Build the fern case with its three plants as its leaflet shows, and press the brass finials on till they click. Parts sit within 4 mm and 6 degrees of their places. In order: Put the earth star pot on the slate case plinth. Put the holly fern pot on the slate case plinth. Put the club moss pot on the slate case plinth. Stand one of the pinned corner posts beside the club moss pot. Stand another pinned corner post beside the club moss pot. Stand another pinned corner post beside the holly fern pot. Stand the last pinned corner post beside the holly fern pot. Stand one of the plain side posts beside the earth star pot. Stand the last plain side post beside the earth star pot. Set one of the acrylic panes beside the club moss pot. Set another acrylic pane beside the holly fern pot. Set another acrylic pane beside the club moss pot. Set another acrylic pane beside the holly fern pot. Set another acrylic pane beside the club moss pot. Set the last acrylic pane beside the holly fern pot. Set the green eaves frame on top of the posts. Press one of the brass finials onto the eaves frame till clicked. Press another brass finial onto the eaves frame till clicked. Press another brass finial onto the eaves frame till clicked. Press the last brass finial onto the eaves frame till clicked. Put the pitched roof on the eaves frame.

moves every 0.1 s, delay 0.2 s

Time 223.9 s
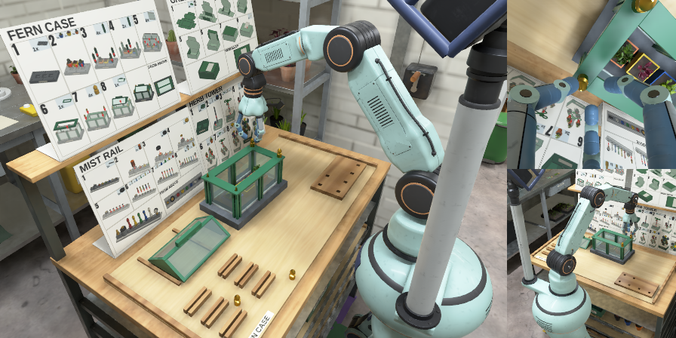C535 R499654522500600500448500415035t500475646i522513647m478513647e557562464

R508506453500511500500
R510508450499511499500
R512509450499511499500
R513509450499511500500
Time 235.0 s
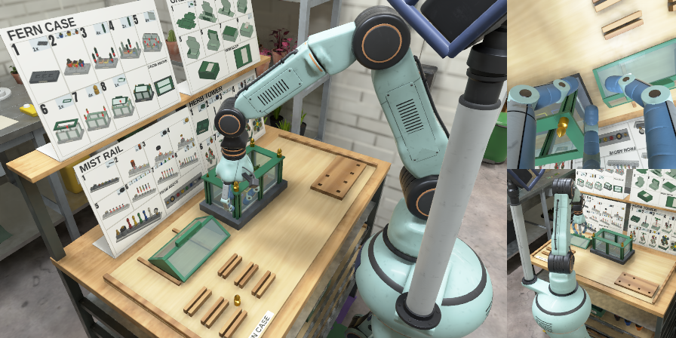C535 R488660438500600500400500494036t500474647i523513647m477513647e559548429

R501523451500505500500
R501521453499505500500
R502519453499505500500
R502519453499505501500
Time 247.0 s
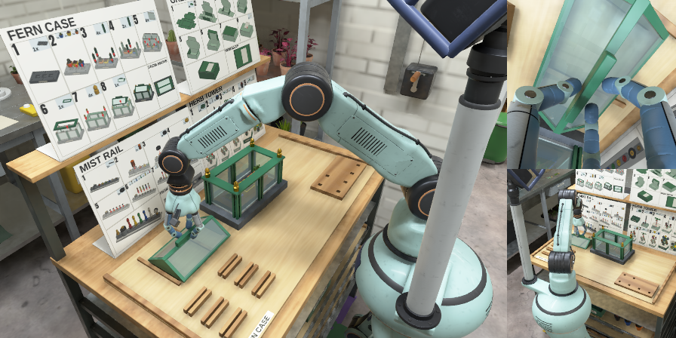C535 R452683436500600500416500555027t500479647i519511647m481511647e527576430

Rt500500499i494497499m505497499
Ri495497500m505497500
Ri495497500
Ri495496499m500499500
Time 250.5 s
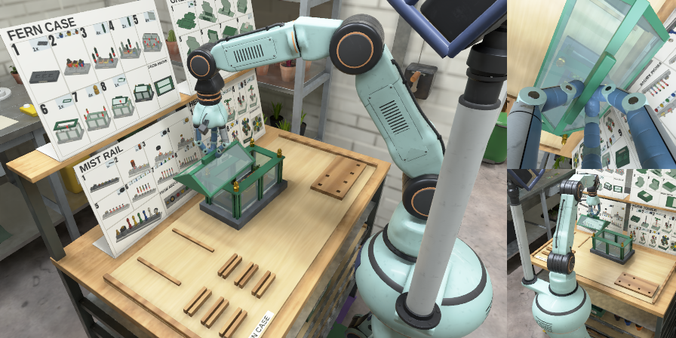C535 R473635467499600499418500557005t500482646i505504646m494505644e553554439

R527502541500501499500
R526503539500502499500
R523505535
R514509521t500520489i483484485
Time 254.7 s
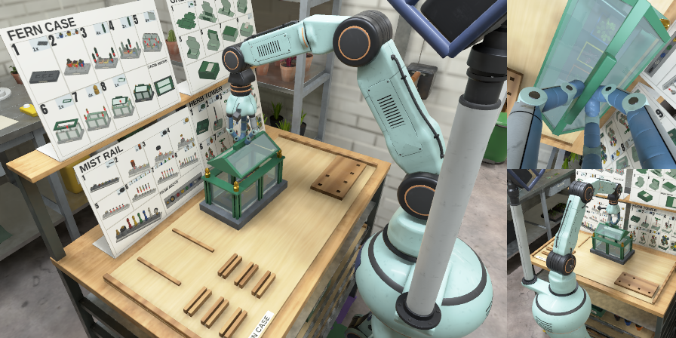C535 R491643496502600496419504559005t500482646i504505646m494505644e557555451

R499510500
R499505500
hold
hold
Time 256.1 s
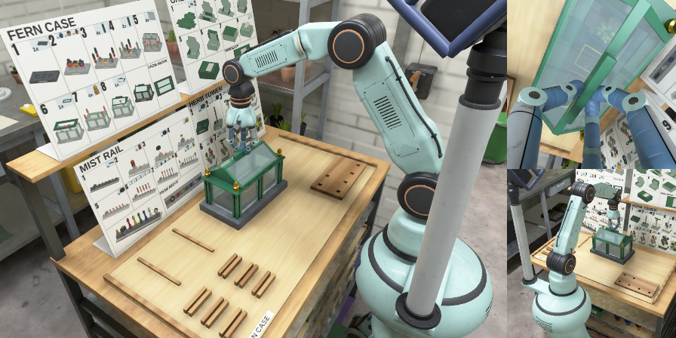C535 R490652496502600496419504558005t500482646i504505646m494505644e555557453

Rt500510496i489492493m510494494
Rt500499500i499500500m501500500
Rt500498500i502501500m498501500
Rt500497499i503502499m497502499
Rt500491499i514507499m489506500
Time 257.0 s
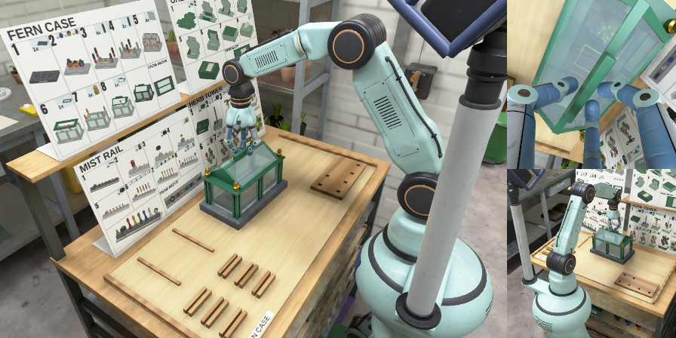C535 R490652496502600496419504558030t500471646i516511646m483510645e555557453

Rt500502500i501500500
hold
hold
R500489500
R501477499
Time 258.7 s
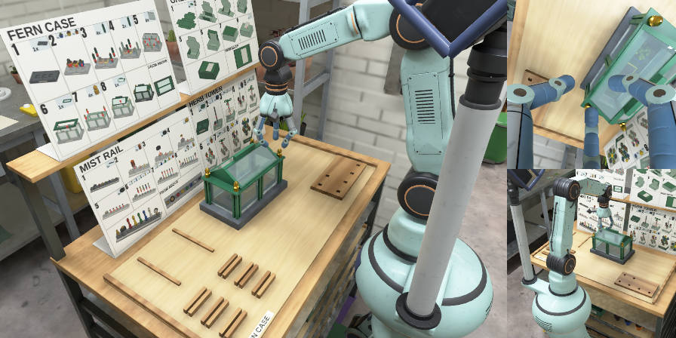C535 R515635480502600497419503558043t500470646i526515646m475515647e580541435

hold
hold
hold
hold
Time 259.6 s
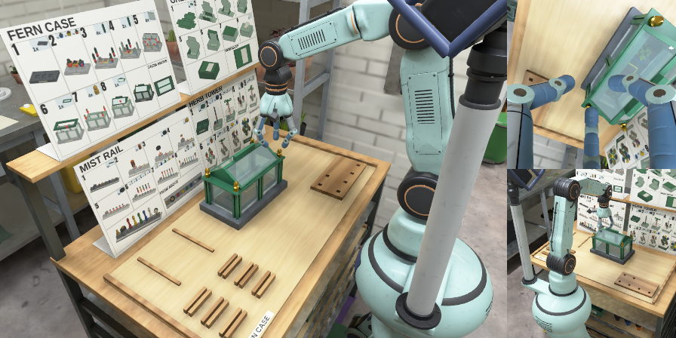C535 R515635480502600496419504558043t500470646i526515646m475515647e580541435

done
